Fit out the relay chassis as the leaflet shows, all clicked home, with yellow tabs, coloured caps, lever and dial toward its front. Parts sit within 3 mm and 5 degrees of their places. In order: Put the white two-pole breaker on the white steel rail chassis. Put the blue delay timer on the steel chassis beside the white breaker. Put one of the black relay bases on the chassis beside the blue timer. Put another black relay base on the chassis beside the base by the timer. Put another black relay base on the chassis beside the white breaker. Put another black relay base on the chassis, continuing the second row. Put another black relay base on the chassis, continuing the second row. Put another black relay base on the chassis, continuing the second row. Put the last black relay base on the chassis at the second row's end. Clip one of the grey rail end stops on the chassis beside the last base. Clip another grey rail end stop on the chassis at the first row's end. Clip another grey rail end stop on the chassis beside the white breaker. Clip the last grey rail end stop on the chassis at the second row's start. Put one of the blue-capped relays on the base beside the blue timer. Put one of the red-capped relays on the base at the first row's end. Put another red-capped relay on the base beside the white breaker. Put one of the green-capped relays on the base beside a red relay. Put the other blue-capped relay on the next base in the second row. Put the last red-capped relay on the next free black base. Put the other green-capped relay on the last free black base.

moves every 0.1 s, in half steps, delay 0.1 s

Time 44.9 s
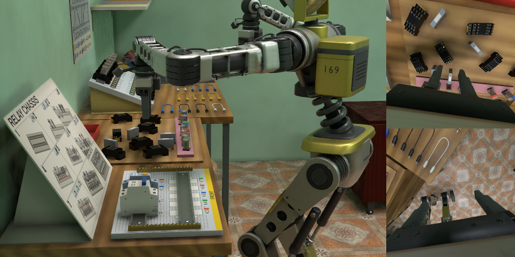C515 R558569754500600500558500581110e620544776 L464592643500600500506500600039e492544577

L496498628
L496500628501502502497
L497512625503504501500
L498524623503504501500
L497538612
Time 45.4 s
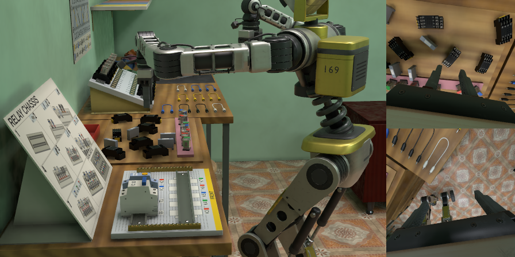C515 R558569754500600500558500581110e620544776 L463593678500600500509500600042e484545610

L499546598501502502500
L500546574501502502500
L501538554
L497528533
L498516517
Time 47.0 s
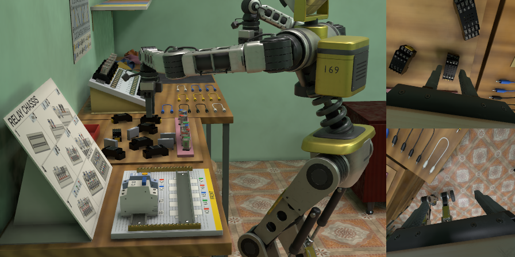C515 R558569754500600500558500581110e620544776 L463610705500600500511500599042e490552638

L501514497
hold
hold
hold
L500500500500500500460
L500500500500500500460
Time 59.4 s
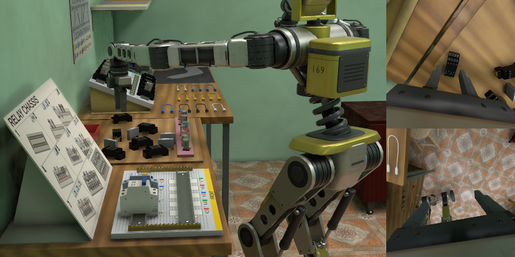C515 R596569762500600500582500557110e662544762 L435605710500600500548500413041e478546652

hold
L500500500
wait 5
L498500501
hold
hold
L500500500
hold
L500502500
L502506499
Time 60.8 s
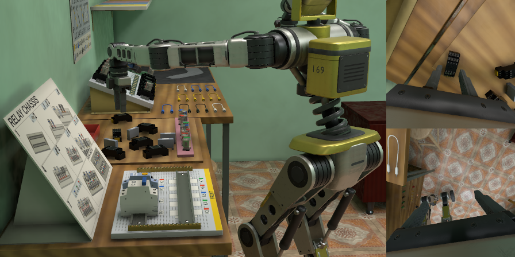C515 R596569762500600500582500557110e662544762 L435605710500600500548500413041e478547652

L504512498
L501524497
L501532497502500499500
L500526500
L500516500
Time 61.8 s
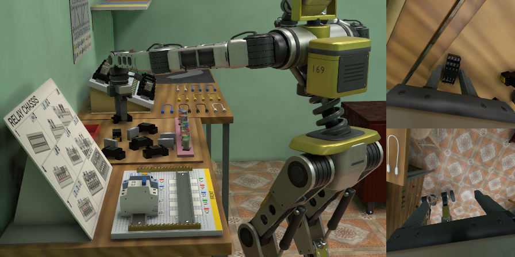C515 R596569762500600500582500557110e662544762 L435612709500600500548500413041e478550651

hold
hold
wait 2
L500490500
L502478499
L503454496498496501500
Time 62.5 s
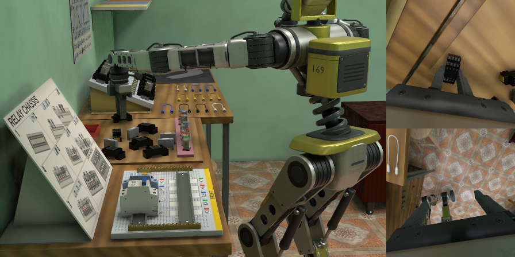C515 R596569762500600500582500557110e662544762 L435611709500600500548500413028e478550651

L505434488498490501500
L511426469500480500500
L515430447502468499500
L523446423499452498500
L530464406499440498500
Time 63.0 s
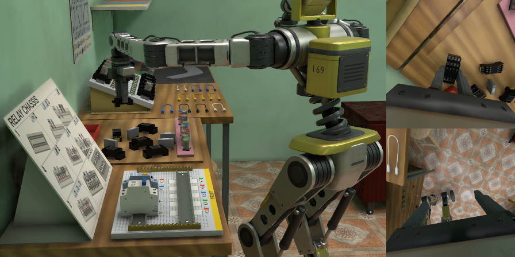C515 R596569762500600500582500557110e662544762 L438593701499600500565501424028e475543640

L533482390499434498500
L535496381499430498500
L535504376499428498500
L534504374499428498500
L534504374499428498500
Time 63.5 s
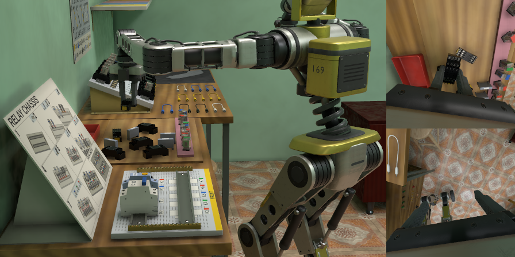C515 R596569762500600500582500557110e662544762 L448590670499600500597501478028e477542607

L532502375499428498500
L531500378499428498500
L531500381500428500500e571490402
L532500382500428500500
L532500384501428497500
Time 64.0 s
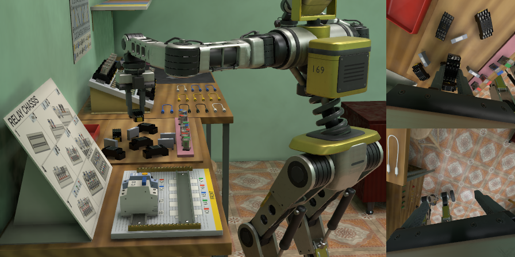C515 R596569762500600500582500557110e662544762 L457590636499600500590501544028e493538578

L530500388499430498500
L526500394500434500500e584494445
L526500406500442500500e580502454
L521500419499452498500
L515502438497462499500
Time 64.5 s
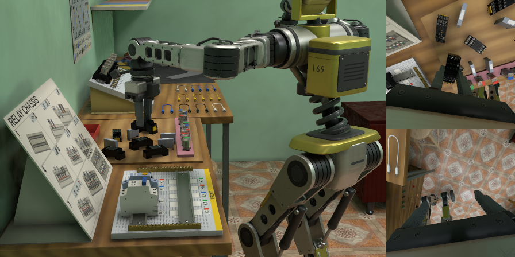C515 R596569762500600500582500557110e662544762 L465590608500600501548499588028e517537560

L513502455498472501500
L506500472500482500500
L502500486500490500500
L500500496
hold
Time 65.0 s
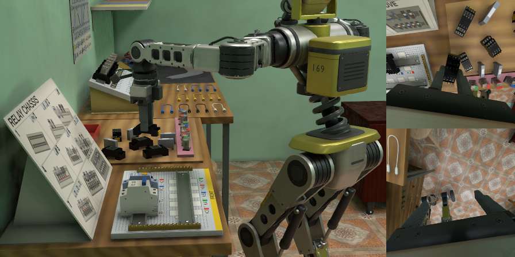C515 R596569762500600500582500557110e663543762 L468591599500600500529500596028e526536557

hold
B500500504
B500500516
B500500533
R497500499 L501500497 B500500549
B500500559
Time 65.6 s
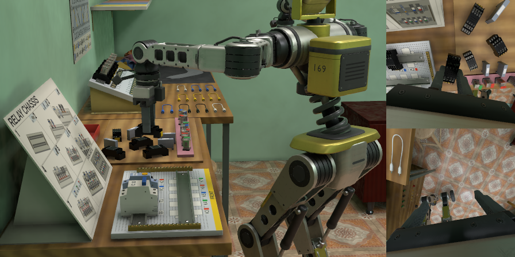C515 R589569762500600500578500562110e652543767 L471590590500600500523500597028e535535550

L501500497 B500500565
B500500565
B500500560
B500500550
B500500537
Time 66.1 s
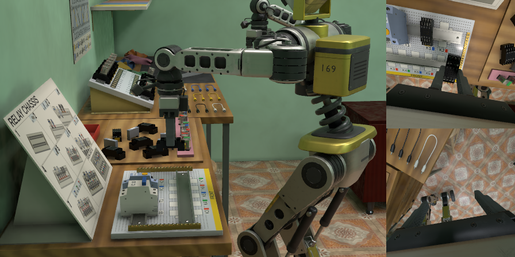C515 R564569756500600500563500578110e628543775 L487591563500600500501500600028e556536539

B500500520
L499500503
R503500501
hold
hold
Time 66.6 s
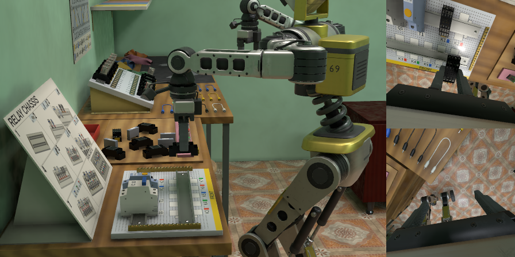C515 R557569754500600500557500582110e619543776 L494591556500600500494500600028e563535536

hold
L500494500
L500488500
L494484501
L485484501
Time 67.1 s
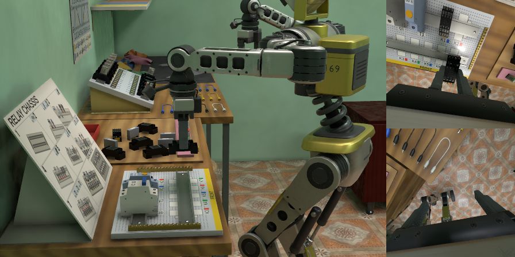C515 R557569754500600500557500582110e619543776 L494589556500600500494500600028e563535536

L465496502
L445512502501502502500
L424528501499502507500
L414538499498502510500
L425544498498500510500e447512507
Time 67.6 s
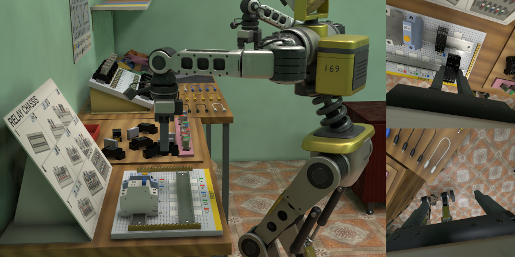C515 R557569754500600500557500582110e619543776 L479592556497600500495500600028e552535537

L444548500500500509500e461514507
L464546500e473510505
L483540502500500504500
L496530502
L501522502
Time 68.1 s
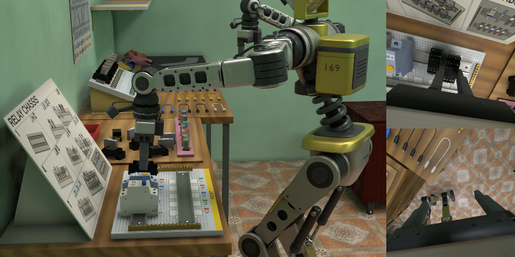C515 R557569754500600500557500582110e619543776 L468604555492600500495500600028e542537538

L501514502
L501508502
hold
hold
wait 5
L501504502
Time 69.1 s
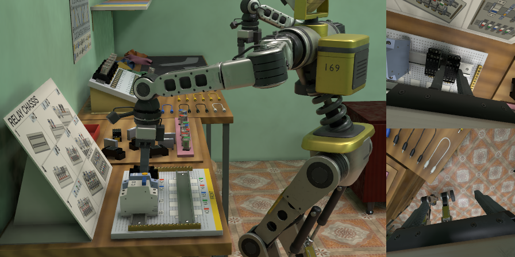C515 R557569754500600500557500582110e620543776 L469606556492600500495500600028e542537538

L502508504501500502500
L499508503
L494504501
L493504499501502493500
L496508500500502487500
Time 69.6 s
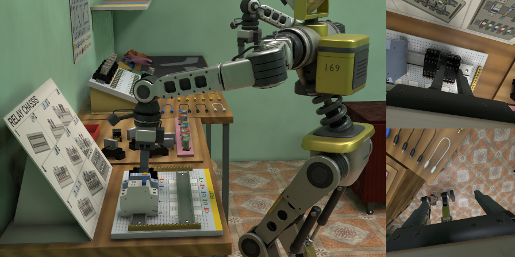C515 R557569754500600500557500582110e620543776 L468608556492600500496499600028e541537538

L498510501499500489500
L501510502499500494500
L501508502
L501508502
L501502502
L501496502
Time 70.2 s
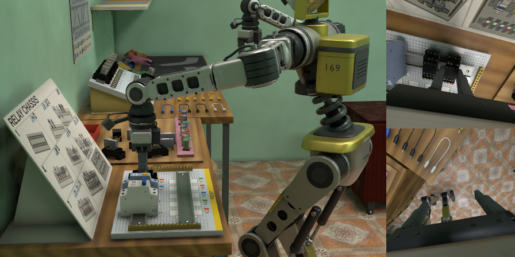C515 R557569754500600500557500582110e619543776 L468609556499600500496500600028e537537540

L501494502
hold
hold
L501496502502500499515
L501498502502500499508
hold
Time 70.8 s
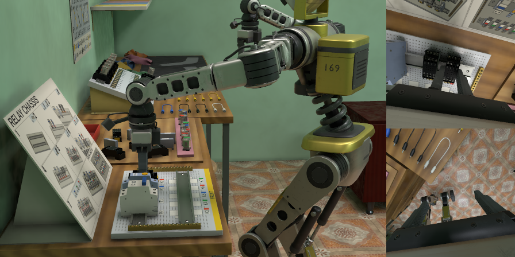C515 R557569754500600500557500582110e619543776 L468609556499600500496500600030e537537540

L502498499
L499488498499500498500
L498476501
L497470511499504498500
L493470526500512500500
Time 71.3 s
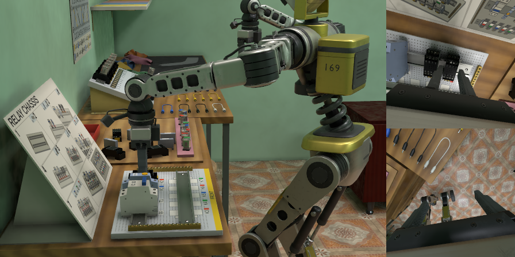C515 R557569754500600500557500582110e619543776 L468605557500600500496500600036e537537540

L486482552500522500500e475508508
L480498578500532500505e456514516
L470504603500544500500
L465502619500550500500
L464502627500552500500
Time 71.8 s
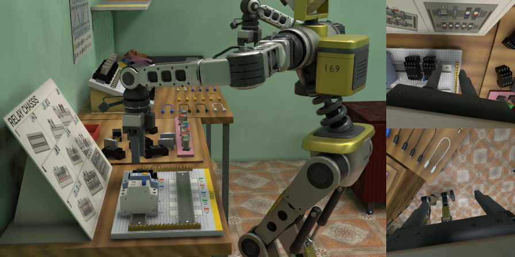C515 R557569754500600500557500582110e619543776 L463602573500600500521500598041e528539543

L463504629500554500500
L463502629500554500500
L462496632500554500500
L462496632500554500500
L464500631501554502500
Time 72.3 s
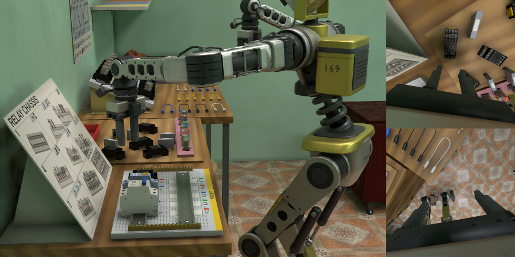C515 R557569754500600500557500582110e619543776 L452603609500600500566500575041e504541560

L467500627501554502500e439500599
L469500624500552500500
L471500614501546502500
L475504601501540502500
L480510575500530500500
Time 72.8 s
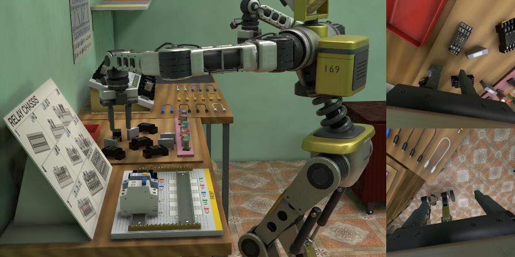C515 R557569754500600500557500582110e619544776 L442603646500600500595500531041e487542593

L487512554500522500500
L491510531501514502500
L493504517501508502500
L495502507
L499500503
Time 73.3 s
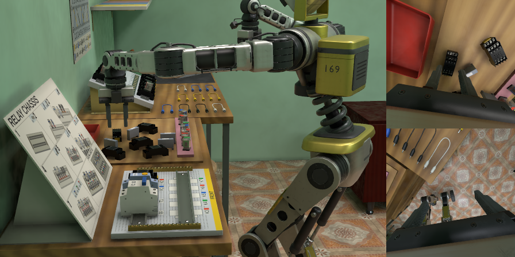C515 R557569754500600500557500582110e619544776 L439605657500600500599500515041e485544602

hold
hold
hold
L496508500
L493516499
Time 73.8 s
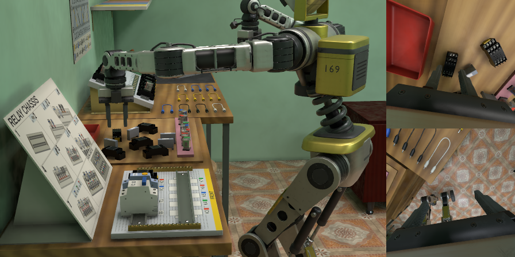C515 R557569754500600500557500582110e619544776 L438605657500600500599500515041e485544602

L494526501
L496530500
L498526501
L498516501
hold
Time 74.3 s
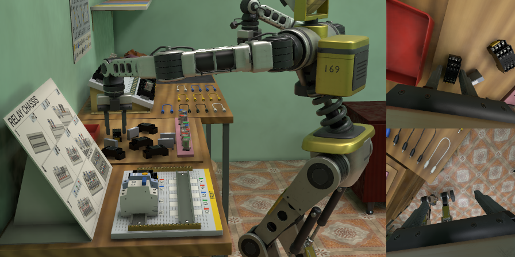C515 R557569754500600500557500582110e619544776 L437611657500600500599500515041e485546604

L500502500
L503500501502500499460
hold
L500500500
hold
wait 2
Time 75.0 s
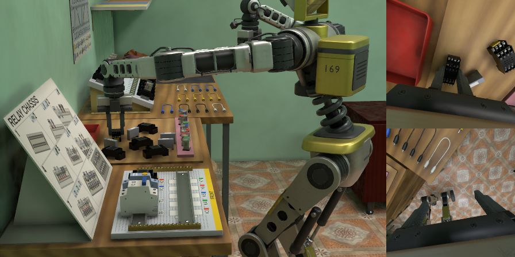C515 R557569754500600500557500582110e619544776 L437612657500600500599500515028e485547604

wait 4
L498492501
L498478501
L501454493500498500500
L508432480500496500500
L515422463500490500500
L523420443500484500500
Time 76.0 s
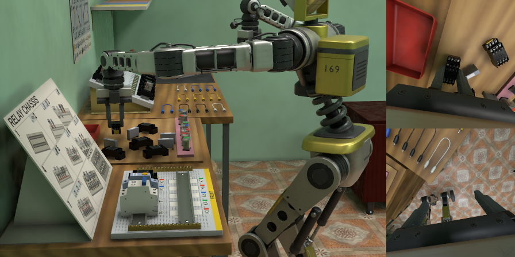C515 R557569754500600500557500582110e619544776 L438603655500600500599500516028e485543601

L529426417499476498500
L535436398499470498500
L541456389500468500500
L545476382500466500500
L545492378499464498500
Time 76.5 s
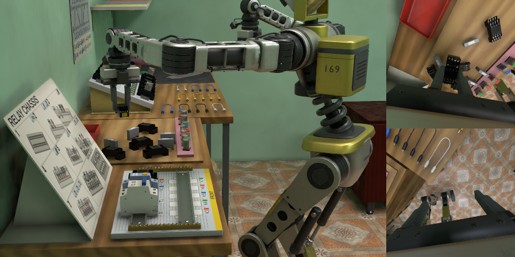C515 R557569754500600500557500582110e619544776 L447585633499600501592501539028e493537577

L544500376499466498500
L544502376500466500500
L545498378500464500500
L548496379500464500500
L550498379500466500500
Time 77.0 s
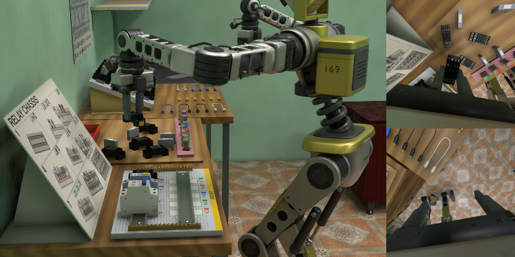C515 R557569754500600500557500582110e619544776 L459583599498600501574501567028e514539552

Re502500499 L553500380501466502500e599514447
L554502382499466503500e600518458
L549504382498466501500e592516468
L546500380500466500500e586510478
L547496381501466502500e584492484
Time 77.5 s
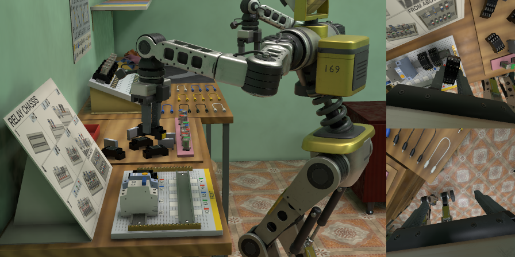C515 R557570754500600500557500582110e619544776 L474584567496600500549502587028e541543538

L548496383502466504500
L548500383502466504500
L546504384502466504500
L541508389499468503500e546504501
L536512400499472503500e535508502
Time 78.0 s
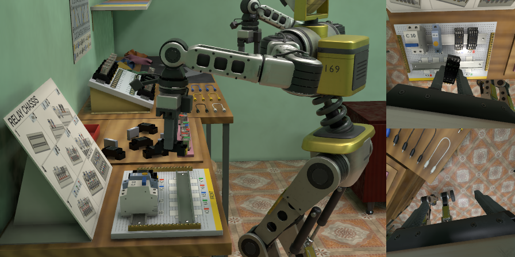C515 R557569754500600500557500582110e619544776 L488583534494600501518500598028e562541536

L529520417501478502500e519508502
L525530435501482502500e514510502
L516544456501486502500e510514502
L508554471498492501500e505518502
L501554484498496501500
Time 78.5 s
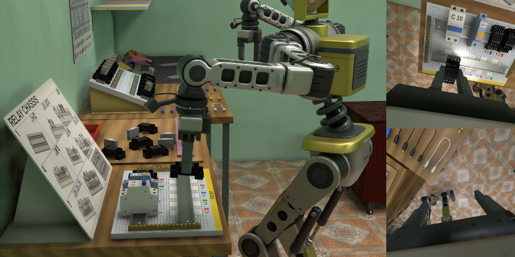C515 R557569754500600500557500582110e619544776 L496592513491600500497499600028e568545537

L499548494
L499540498
L499532498
L499526498
L500520500
